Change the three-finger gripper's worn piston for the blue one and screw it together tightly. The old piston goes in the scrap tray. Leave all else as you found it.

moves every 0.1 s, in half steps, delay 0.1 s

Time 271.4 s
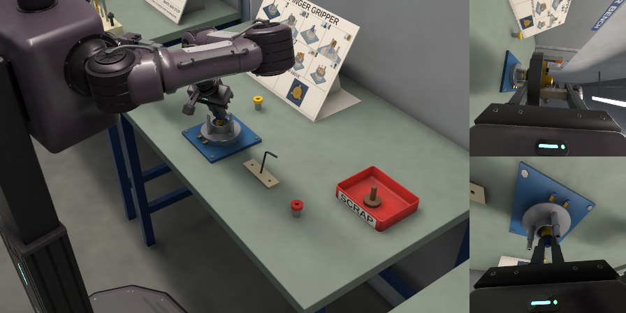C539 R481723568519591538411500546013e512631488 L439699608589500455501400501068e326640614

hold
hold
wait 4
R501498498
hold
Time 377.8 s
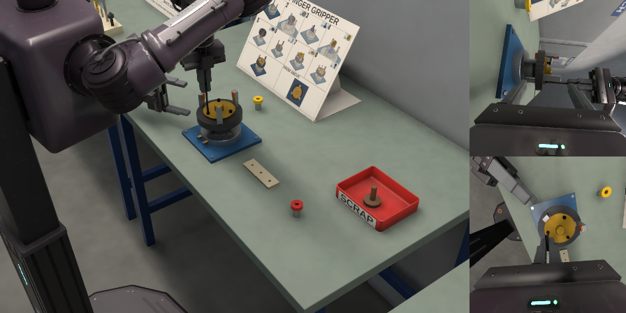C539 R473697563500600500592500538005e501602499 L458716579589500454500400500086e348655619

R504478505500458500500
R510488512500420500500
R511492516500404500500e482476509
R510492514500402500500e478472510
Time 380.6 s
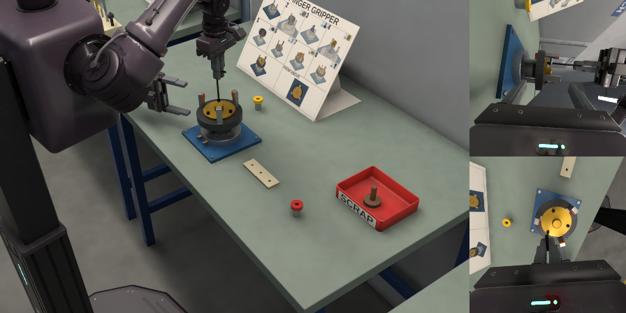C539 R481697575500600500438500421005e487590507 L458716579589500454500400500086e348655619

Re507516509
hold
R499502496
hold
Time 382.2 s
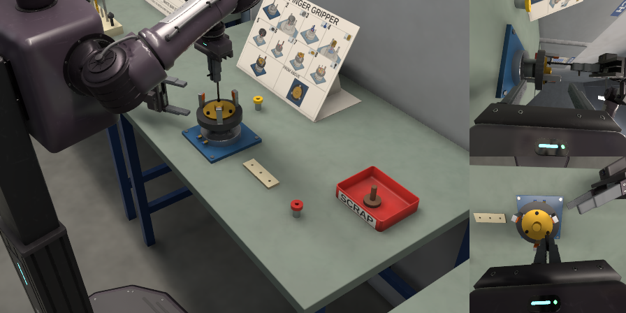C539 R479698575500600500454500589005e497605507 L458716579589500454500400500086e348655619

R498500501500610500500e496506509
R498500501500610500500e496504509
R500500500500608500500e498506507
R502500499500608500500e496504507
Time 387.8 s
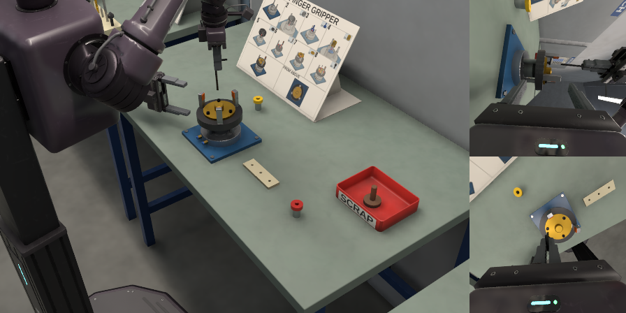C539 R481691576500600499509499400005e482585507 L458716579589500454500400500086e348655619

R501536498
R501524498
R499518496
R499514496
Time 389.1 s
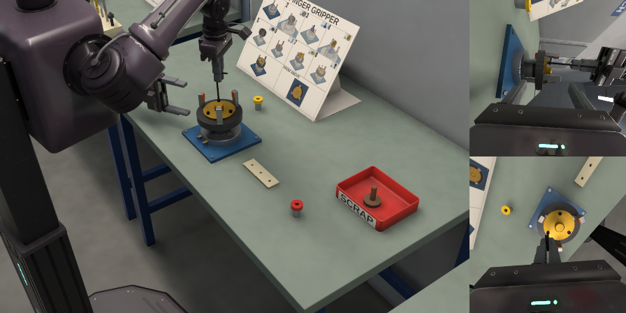C539 R481699575500600500436500424005e492595507 L458716579589500454500400500086e348655619

R496500495500616500500
R496500495500616500500
R495500497500616500500e515530502
R495500497502616499500e511522501
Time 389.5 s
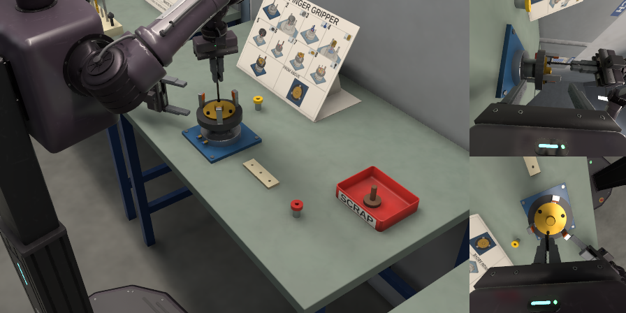C539 R480699575500600499400500491005e496602507 L458716579589500454500400500086e348655619

R496500499502616499500
R496500499502618499500e509526504
R496500501500618500500e502514506
R499500502500616500500e496502507
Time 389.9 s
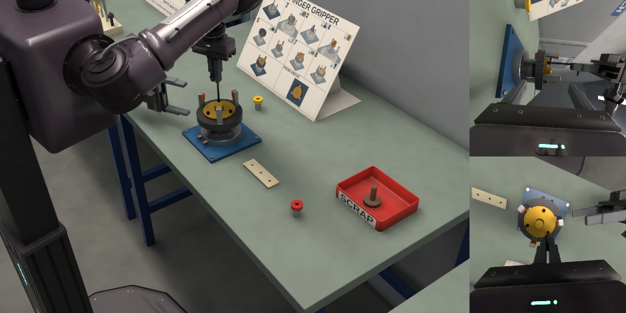C539 R479699575500600500430500571005e498606507 L458716579589500454500400500086e348655619

R499500502500616500500e494498508
R499500502501616498500e496502507
R501500502501616498500e496502507
R502500501500616500500e497502505
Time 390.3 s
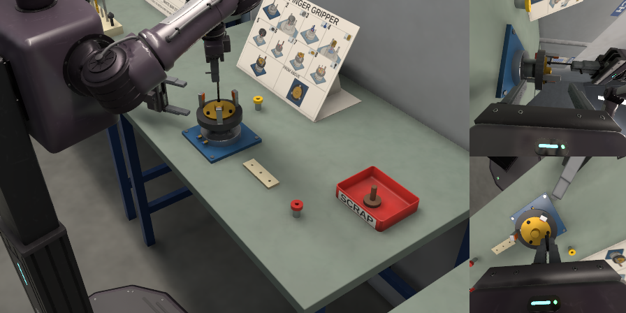C539 R479699576500600500511500599005e497606508 L458716579589500454500400500086e348655619

R502500501500616500500e497502505
R504500501500616500500e498506507
R504500499500616500500e497502505
R504500499499616498500e499502502
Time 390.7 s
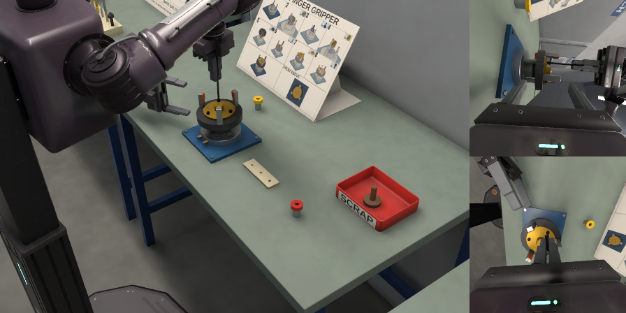C539 R480699577499600500584501555005e497606508 L458716579589500454500400500086e348655619

R505500496499616498500e499506504
R505500496500616500500e499502502
R505500496500608500500e501504502
R503494495500568500500
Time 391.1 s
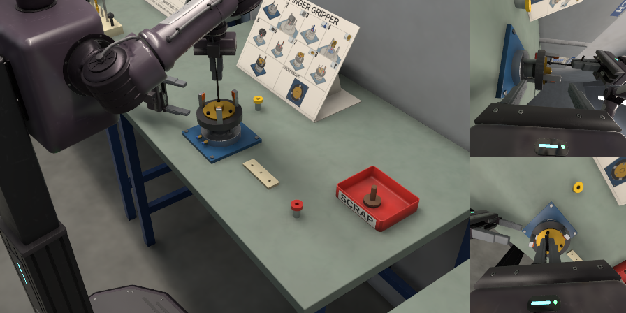C539 R481699577500600500596500471005e497606508 L458716579589500454500400500086e348655619

R501488496502516499500
R497488497502454499500
R495492497499406498500e481472507
R493498498499388498500e480474510
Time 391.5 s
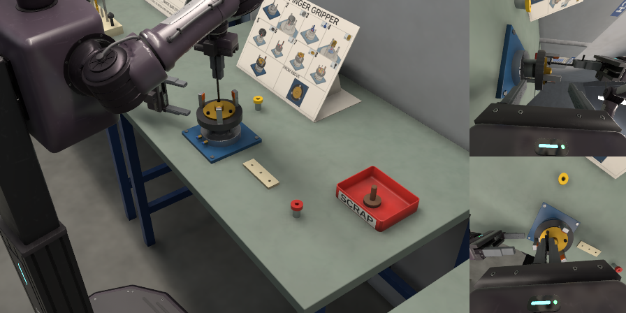C539 R481697577500600500597500477005e496604508 L458716579589500454500400500086e348655619

R493498498500386500500
R495498495500386500500
R498498492500384500500
R498498492500384500500e480472502
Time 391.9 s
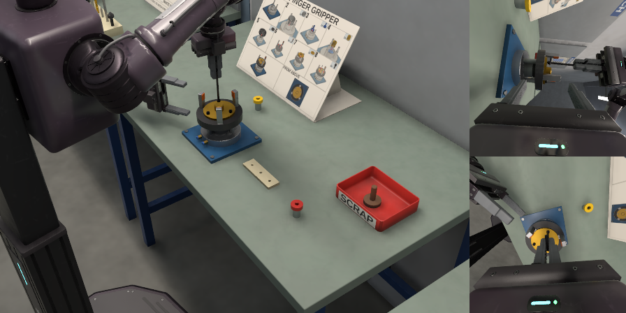C539 R479697577500600500580500559005e493598508 L458716579589500454500400500086e348655619

R496498493500384500500e476470503
R496498493500384500500e476470503
R500498492501384502500e476472503
R502500491501384502500e482480501
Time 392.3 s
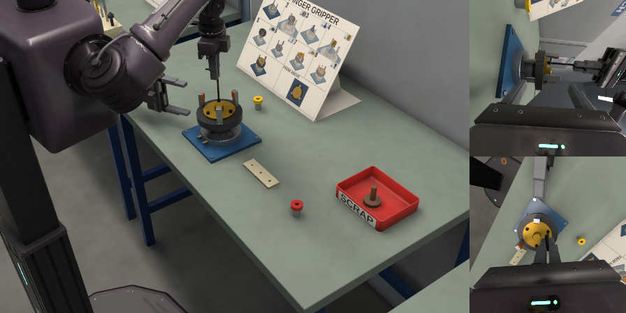C539 R479697576500600500505500600005e488591508 L458716579589500454500400500086e348655619

R502500491502384499500e490488501
R504498493502384499500e492492502
R505498495500384500500e492494502
R503498495500384500500e497500503
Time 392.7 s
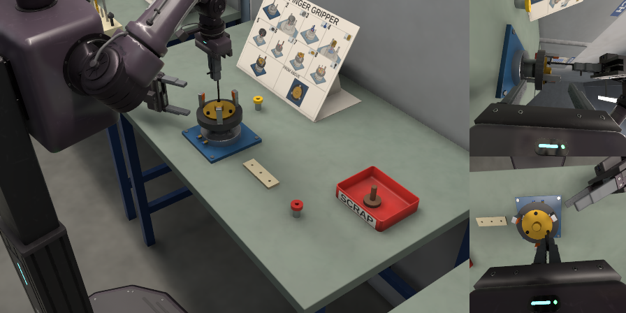C539 R480697575500600500426500567005e486589508 L458716579589500454500400500086e348655619

R503498495500384500500e499502502
R503498497500384500500e497500503
R505498496500384500500e497500503
R504500499501384502500e501504504
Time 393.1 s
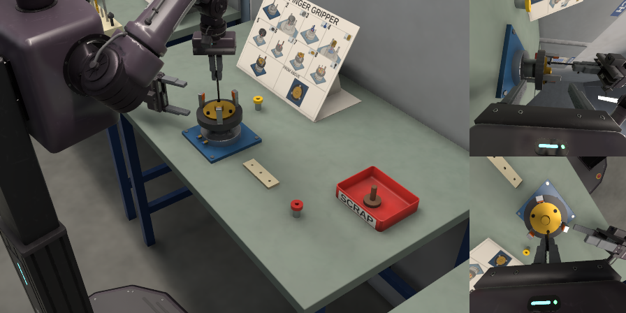C539 R481697575500600500401500485005e485588507 L458716579589500454500400500086e348655619

R504500499501384502500e503506503
R504498499500384500500e507512504
R504498501502384499500e505512505
R501498502500384500500e500506506
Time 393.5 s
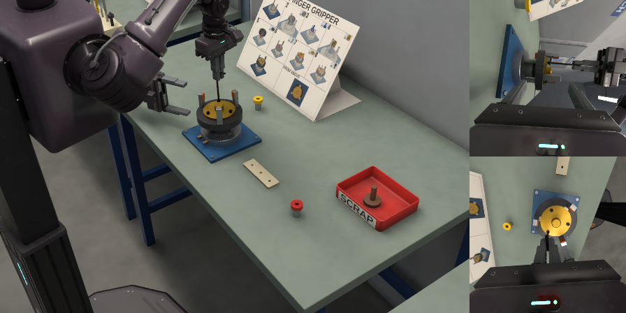C539 R481697575500600500449500414005e486589507 L458716579589500454500400500086e348655619

R501498502500390500500
R498502501500432500500
R499504498502476499500
R501506496
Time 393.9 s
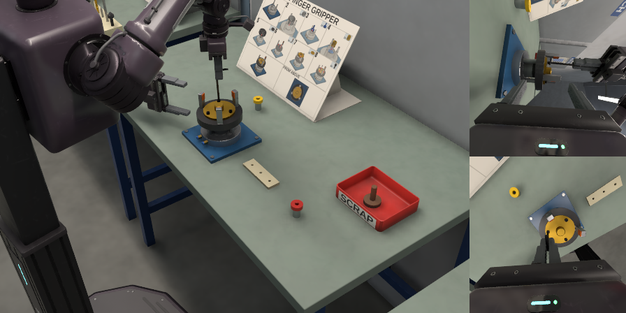C539 R481697576500600500510500400005e484588509 L458716579589500454500400500086e348655619

R501508496
hold
hold
hold
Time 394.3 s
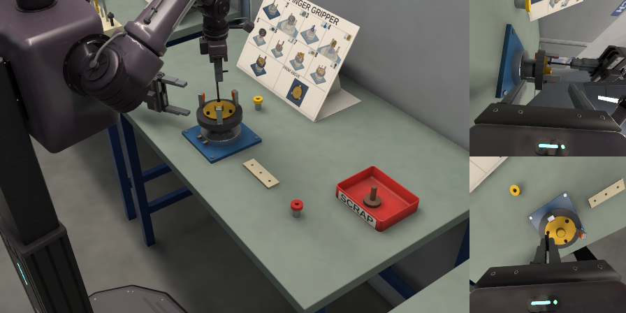C539 R482699576500600500510500401005e485589509 L458716579589500454500400500086e348655619

R499500496500550500500e523526500
R500500494500598500500
R500500492500616500500
R498500492501618502500
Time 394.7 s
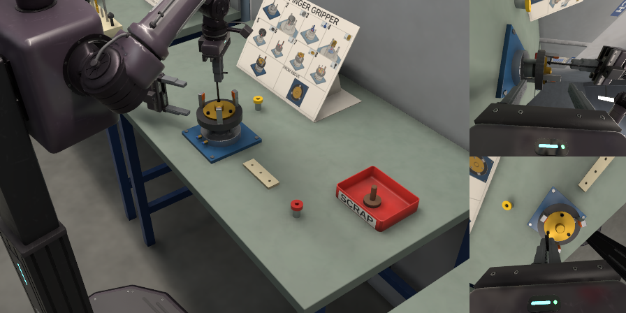C539 R481699576500600499453500411005e490594508 L458716579589500454500400500086e348655619

R498500492502616499500
R496500493502616499500
R496500495500616500500
R495500497500616500500e512528505
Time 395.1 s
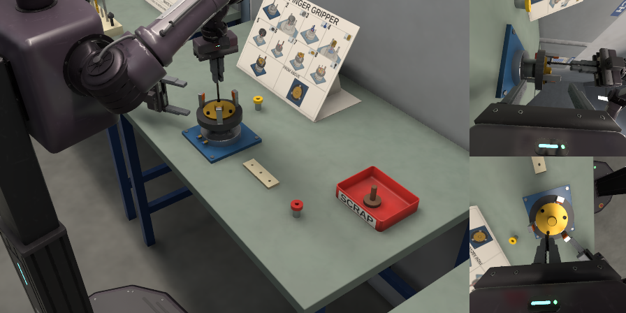C539 R481699575500600500402500480005e496601506 L458716579589500454500400500086e348655619

R495500497500616500500
R496500499500616500500
R496500499502616499500e507520504
R496500501502616499500e497502505
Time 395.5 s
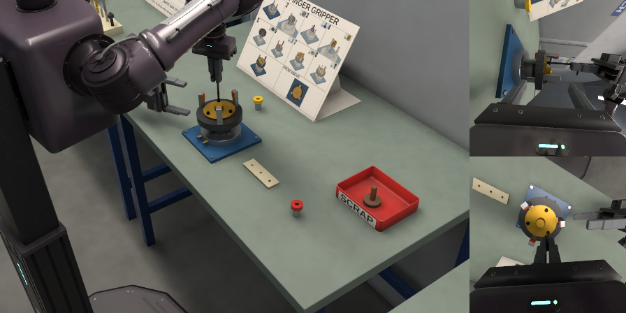C539 R480699575500600500422500563005e498606506 L458716579589500454500400500086e348655619

R498500501500616500500e496502507
R499500502500616500500e494500508
R499500502500618500500e496502507
R501500502499618498500e494500508
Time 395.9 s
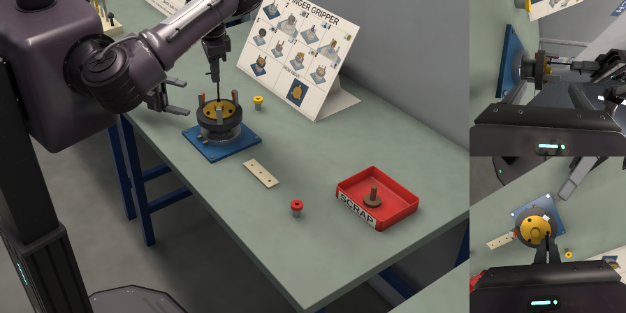C539 R479699576499600500500500600005e498606507 L458716579589500454500400500086e348655619

R502500501499616498500e494500508
R502500501502616499500e497502505
R504500501502616499500e497502505
R504500501500616500500e498506507
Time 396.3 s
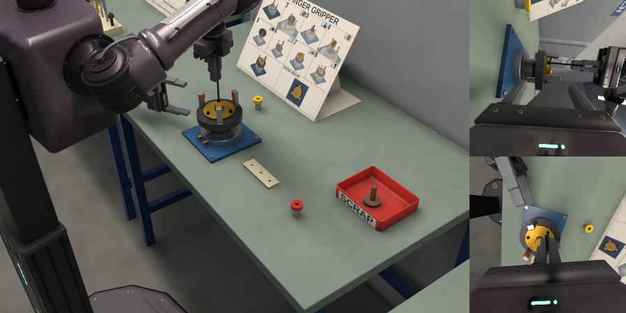C539 R479699577500600500577500563005e497606508 L458716579589500454500400500086e348655619

R504500499500616500500e496502507
R506500498499616498500
R505500496500616500500e501506502
R505500496500608500500
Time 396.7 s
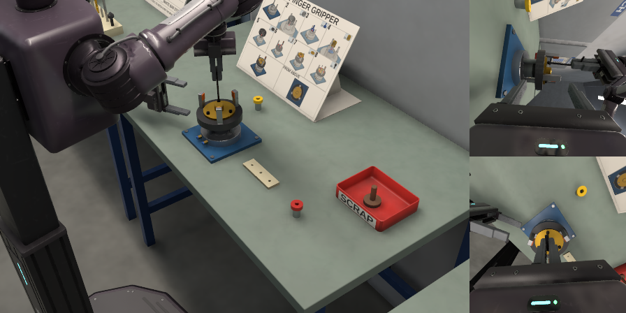C539 R481699577500600500598500480005e497607508 L458716579589500454500400500086e348655619

R503494495502566499500e502506501
R501488496502516499500
R499486498500456500500
R495494497500406500500e482476509
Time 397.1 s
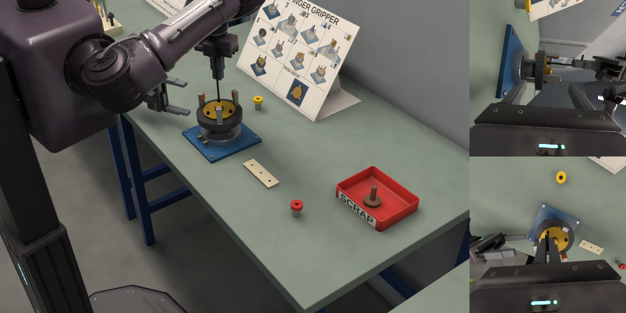C539 R481697577500600500594500466005e497606507 L458716579589500454500400500086e348655619

R493498498500386500500
R493498496502384499500
R495498495502384499500
R496498493500384500500
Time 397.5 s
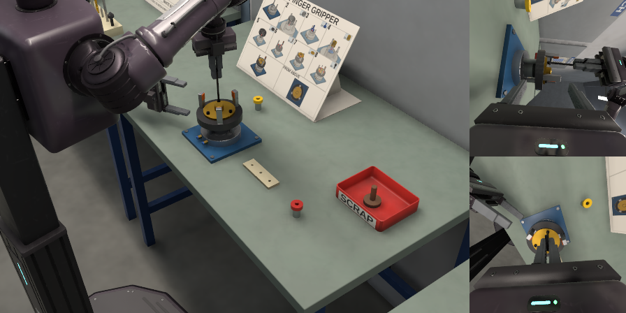C539 R480697577500600500586500551005e494600508 L458716579589500454500400500086e348655619

R498498492500384500500
R498498492500384500500e478472504
R498498492502384499500e476468503
R498498492502384499500e476470503
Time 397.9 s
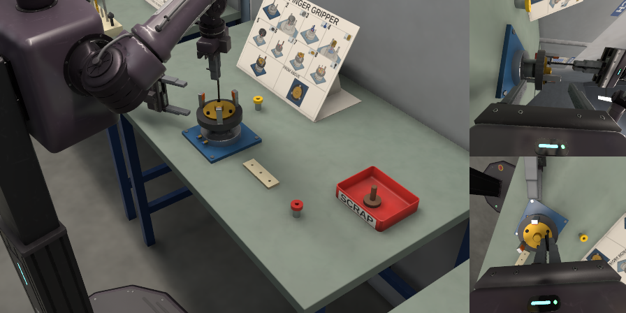C539 R479697576500600500516500599005e490594508 L458716579589500454500400500086e348655619

R500498492500384500500
R502498491500384500500e486488502
R504498493500384500500e490492501
R504500493500384500500e494494502
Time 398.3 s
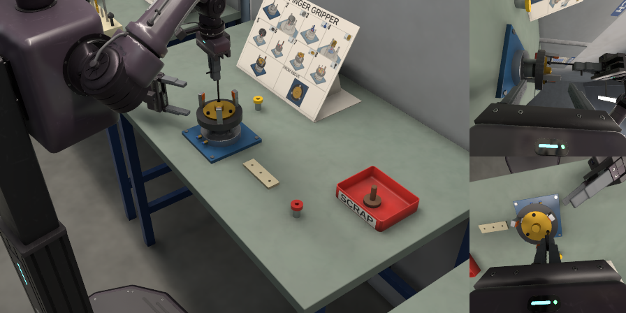C539 R480697575500600500433500575005e486589508 L458716579589500454500400500086e348655619

R503498495502384501500e494496502
R505498495500384500500e494496502
R505498496500384500500e497500505
R503500497500384500500e502506506
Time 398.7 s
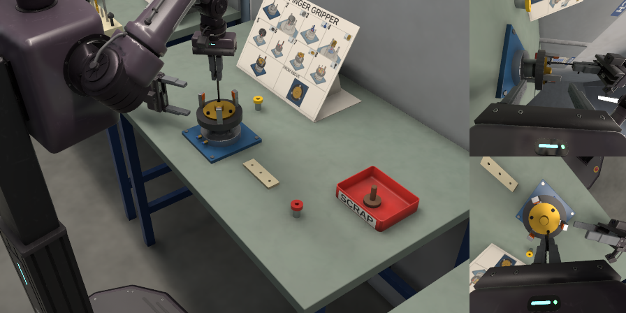C539 R481697575500600500400500496005e485588508 L458716579589500454500400500086e348655619

R504500499500384500500e505510503
R504498499500384500500e505510503
R504498499500384500500e502506506
R502498501500384500500e505510505
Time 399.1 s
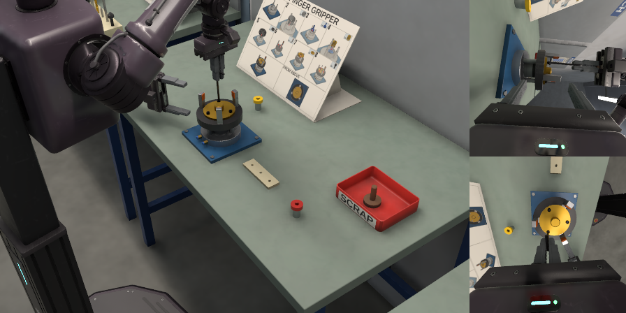C539 R481697575500600500440500420005e486589508 L458716579589500454500400500086e348655619

R501498502500384500500e504512507
R501500502500392500500
R500502500500432500500
R499502498500476500500
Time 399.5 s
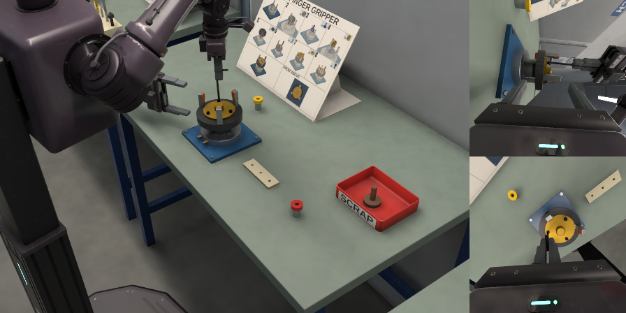C539 R482698576500600500508500400005e485589509 L458716579589500454500400500086e348655619

R499506496
R501508496
R501506496
hold
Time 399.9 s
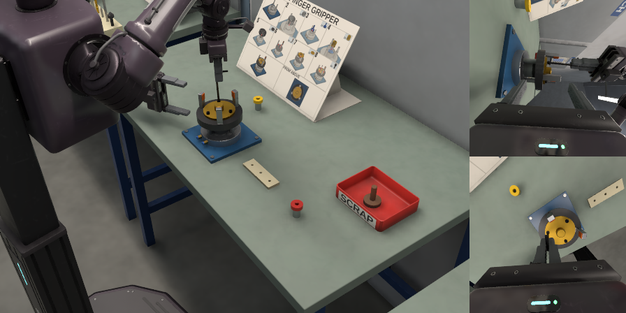C539 R482699576500600500510500400005e485590509 L458716579589500454500400500086e348655619

hold
R501500496500548500500
R500500492500598500500
R500500492502616499500
R498500492502616499500
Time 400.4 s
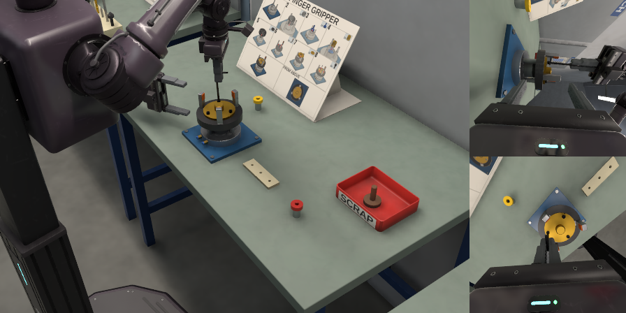C539 R481699576500600500464500407005e490594508 L458716579589500454500400500086e348655619

R498500492500616500500
R496500495500616500500
R496500495500616500500
R495500497500616500500
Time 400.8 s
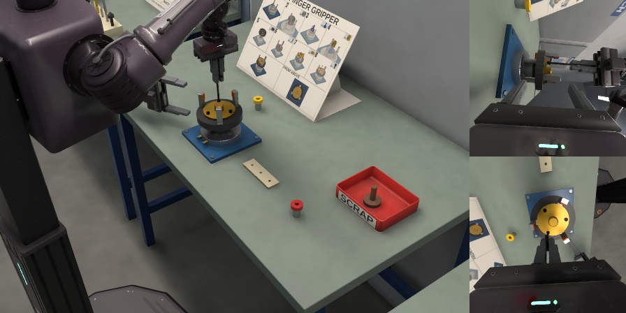C539 R481699575500600500405500469005e495601506 L458716579589500454500400500086e348655619

R495500497500616500500e513528502
R496500499502616499500
R496500499502616499500e505520505
R496500501500616500500e500510506
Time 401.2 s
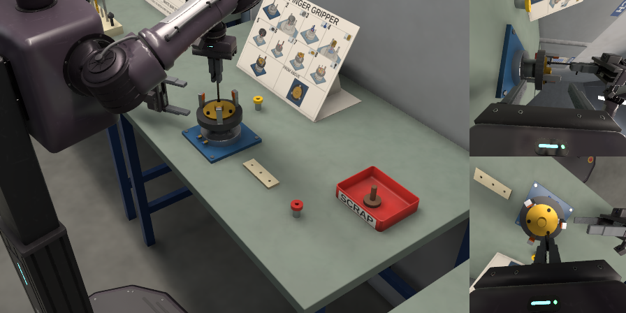C539 R480699575500600500416500554005e498606506 L458716579589500454500400500086e348655619

R499500502500616500500e494500508
R499500502500616500500e496502507
R499500502501616498500e496502507
R501500502501616498500e496502507
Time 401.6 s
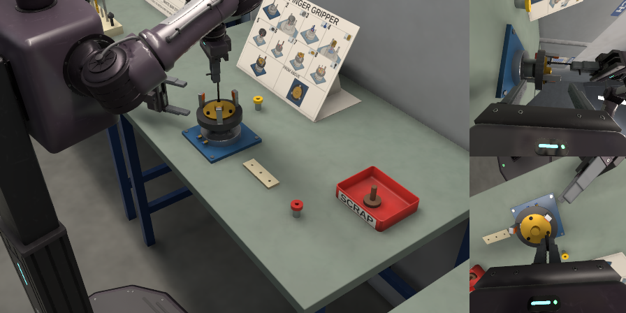C539 R479699576499600500489500599005e497606507 L458716579589500454500400500086e348655619

R502500501500616500500e496502507
R502500501500616500500e498506507
R504500501499618498500e496504507
R504500499499618498500e495500505
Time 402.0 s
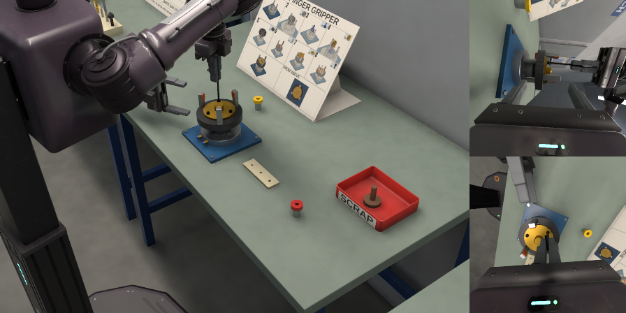C539 R479699577500600500570500572005e497606508 L458716579589500454500400500086e348655619

R506500498500616500500e499504504
R506500498500616500500e499502502
R505500496500616500500e501506502
R505500496499608498500
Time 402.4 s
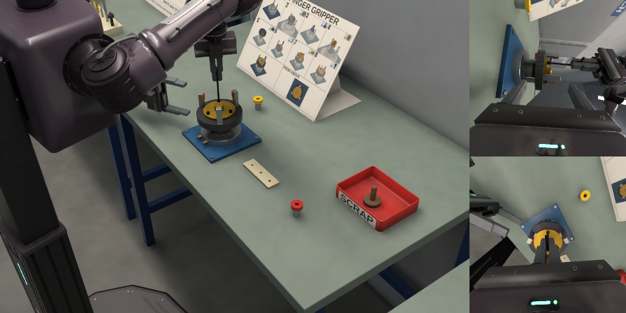C539 R480699577499600500600501491005e497607508 L458716579589500454500400500086e348655619

R503494495499568498500
R501488496502516499500
R497486497502454499500
R495492497500406500500
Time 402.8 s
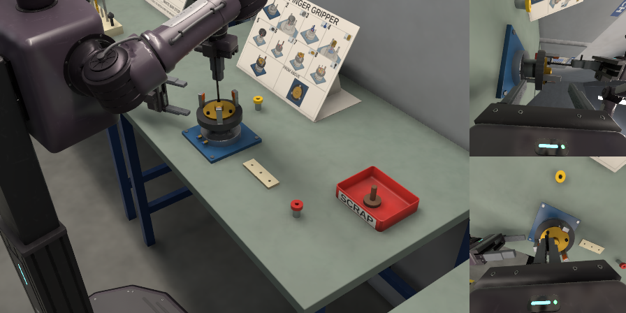C539 R481698577500600500591500458005e498607507 L458716579589500454500400500086e348655619

R493498498500386500500
R495500497500384500500
R495500495500384500500
R496498493502384499500e482470503
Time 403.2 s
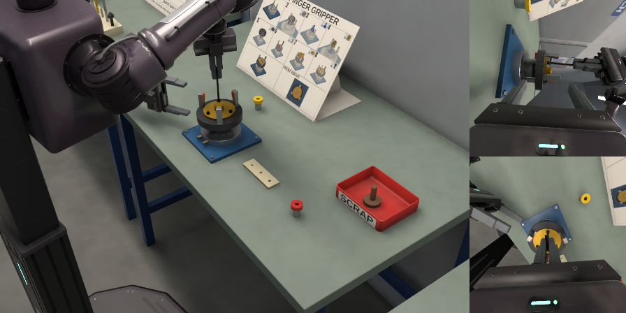C539 R480698577500600500591500541005e495603508 L458716579589500454500400500086e348655619

R498498492502384499500e480466502
R496498493500384500500e478470504
R498498492500384500500e478474504
R500498492500384500500e478472502
